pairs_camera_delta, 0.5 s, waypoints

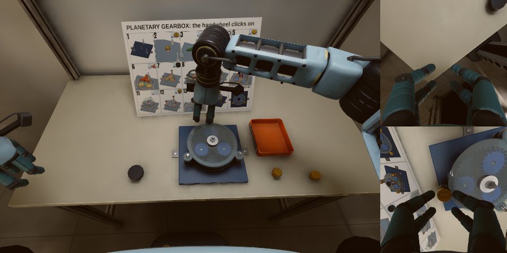R 44 -40 566, 0 56 83, -17 81 -56, 31, tips 19 -23 131, 19 24 131, -19 23 131, -19 -23 131. L -375 99 423, 0 56 83, 77 52 -36, 28, tips 19 22 131, 19 -23 131, -19 -22 131, -19 21 131. Base. Head -1 56. Camera 539, 0 -56 -83

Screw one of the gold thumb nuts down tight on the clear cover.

R: position x=-1 y=+1 z=-1 rotation rx=-0.1 ry=-2.8 rz=-4.3 grip=-1 thumb thumb_x=+0 thumb_y=+3 thumb_z=+0 index index_x=+0 index_y=-2 index_z=+0 middle middle_x=+0 middle_y=-2 middle_z=+0 ring ring_x=+0 ring_y=+2 ring_z=+0 | L: position x=+0 y=+0 z=+0 grip=+1 thumb thumb_x=+0 thumb_y=+1 thumb_z=+0 index index_x=+0 index_y=+0 index_z=+0 middle middle_x=+0 middle_y=+0 middle_z=+0 ring ring_x=+0 ring_y=+0 ring_z=+0 | base forward=+0 left=+0 turn_left=+0.0
